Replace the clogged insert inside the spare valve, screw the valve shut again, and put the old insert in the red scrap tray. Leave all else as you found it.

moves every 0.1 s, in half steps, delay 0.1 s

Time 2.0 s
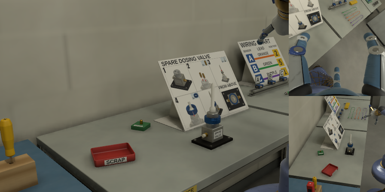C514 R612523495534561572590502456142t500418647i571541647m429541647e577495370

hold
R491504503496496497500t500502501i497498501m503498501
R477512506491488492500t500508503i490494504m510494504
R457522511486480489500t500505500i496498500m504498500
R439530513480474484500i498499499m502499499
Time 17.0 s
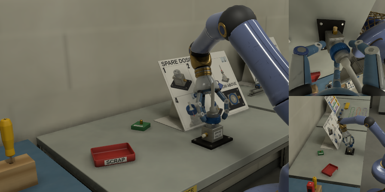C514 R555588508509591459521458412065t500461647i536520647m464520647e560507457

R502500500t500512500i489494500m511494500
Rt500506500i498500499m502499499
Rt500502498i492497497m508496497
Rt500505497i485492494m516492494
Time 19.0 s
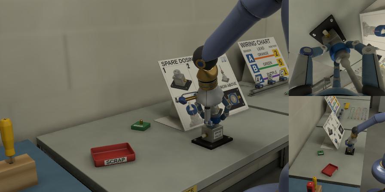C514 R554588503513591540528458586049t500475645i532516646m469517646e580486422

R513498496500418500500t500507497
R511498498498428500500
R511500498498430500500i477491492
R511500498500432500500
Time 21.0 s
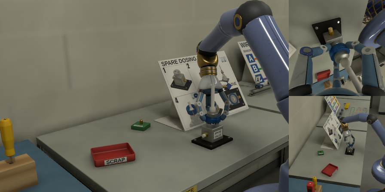C514 R555588508503590457505457410048t500475644i531516646m468517646e571504460

R490498498502438500500e569512533
R492496499502446500500e563516532
R494496499502468502500m526493491e539510519
Rm525493492
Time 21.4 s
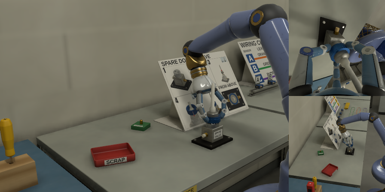C514 R554588508520590462542457420048t500475644i530516646m468517646e584507466

R498496500
hold
R500500500500500500500t500507497
hold
hold
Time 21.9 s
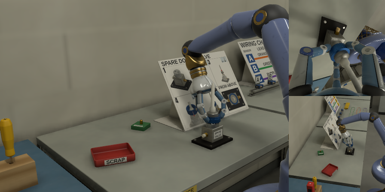C514 R554588508520591463543458420048t500475644i530516646m468517646e586507467

hold
R500498500t500505498i482493494m520492494
R498496500500502500500t500502499i493498498m508498498
R500496502500516500500t500499500i500501500m500501500
R504496503500536500500t500499500i501501500m499501500
R509498504500568500500t500499500i500502500m498501500
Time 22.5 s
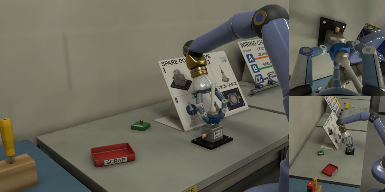C514 R554588508517591461536457417051t500473645i532516646m467518647e586508467

R514498502500596500500t500498500i501502500m498500500
R514498499500608500500t500494500i503504500m496502500
R515500495500610500500t500485501i508507500m492505500
R514500492500610500500t500481502i511507500m490507500
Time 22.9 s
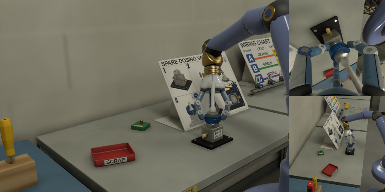C514 R556588508488591459474458413058t500469645i535519646m464519647e592504464

R512498490500610500500i507505500m493505500
R510498488500610500500t500491501m498503500
R508500487500610500500
R506500487500610500500m501500500
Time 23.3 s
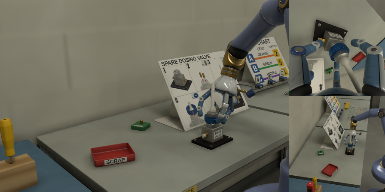C514 R558588507462591481418458461083t500452647i543524646m456525647e596495450

R503500484500610500500
R499500482500610498500
R497500483500608498500
R494498487500600498500
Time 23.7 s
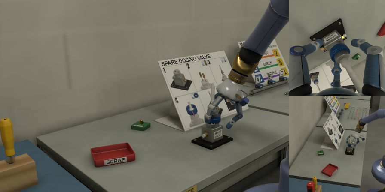C514 R558588504461591515416458534083t500451647i543525646m457525647e593487430

R492498490500592498500
R491500492500584498500
R491500494500576500500
R491500494500570500500
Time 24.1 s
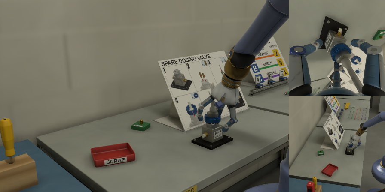C514 R557588503479591536455458579083t500451647i543525646m457525647e590485417

R491500496500570500500
R492498501500572500500
R491498503500574498500
R489498502500582498500
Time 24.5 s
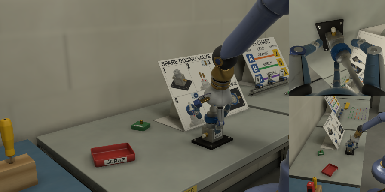C514 R555588502500591542500458591083t500451647i543525646m457525647e588485417

R487498506502596498500
R488500508502606498500
R488500512502610500500e471528594
R490500512500612500500
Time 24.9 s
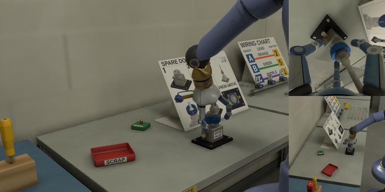C514 R553588503528591532560458568083t500451647i543525646m457525647e583487430

R494500513500612500500
R496500513500610498500
R500500514500610498500
R501502516500610500500e484544564
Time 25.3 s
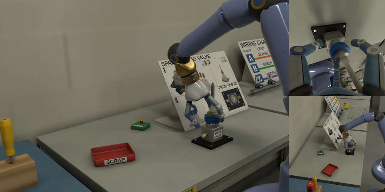C514 R553588505542591501591458501083t500451647i543525646m457525647e576495448

R503502515500610500500e498540557
R508500514500604500500
R508500510498588500500e496518524
R509502506498572500500e469510501
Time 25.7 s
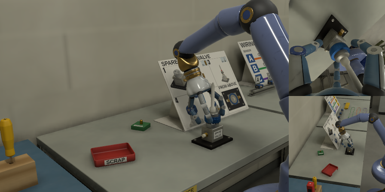C514 R553588508530591471565458436083t500451647i543525646m457525647e575503460

R508502503498566500500t500503500i498499500m502499500e440508485
R508500503500562500500t500508500i493496500m507496500e427514479
R507498505502552500500t500512500i490494500m510494500e432518482
R505498505502532500500t500512500i490494500m510494500e457514490
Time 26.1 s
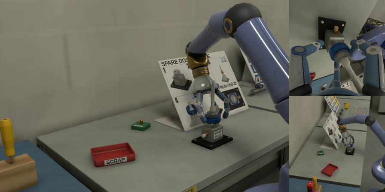C514 R554588508515590460532457416079t500453647i541524646m459524647e564506458

R504498503t500512500i490494500m511494500
Rt500513500i500501500m511494500
R502500500t500512500i501501500m501500500
Rt500502498i494497498m507497497
